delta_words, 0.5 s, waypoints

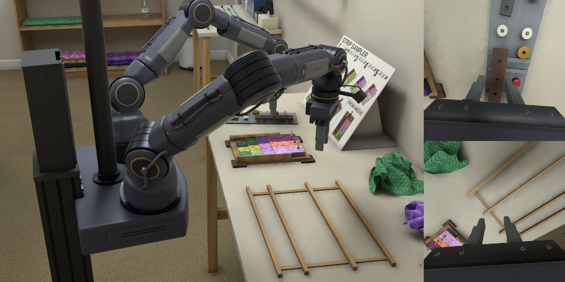R 279 613 1263, 0 100 0, -41 0 -91, 37. L 208 725 1774, 0 100 0, 4 0 100, 41. Base. Camera 1629, -1 43 90, 100 1 0

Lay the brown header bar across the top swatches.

R away 1 L right 6 down 25 away 7 cw 1
